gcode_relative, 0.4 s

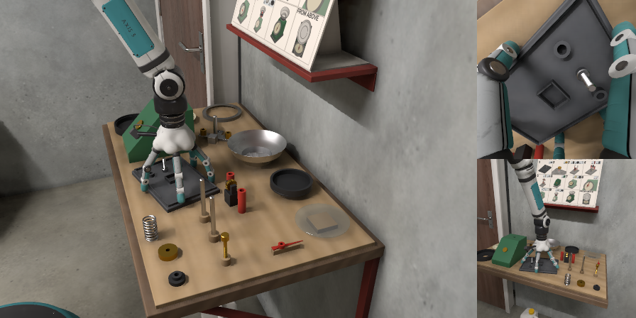R 567 -230 28, 0 0 -100, 100 -7 0, 152, tips 0 -87 147, 103 -34 137, 48 64 149, -45 72 147, -105 -34 137. Base. Camera 205 -1087 604, 46 73 -50, 84 -54 -1

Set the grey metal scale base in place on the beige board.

G91 G1 X-0.5 Y-3.1 Z0.0 A0.0 B0.2 C-16.3 S136.9
M100 (thumb) 1.0 0.5 0.0
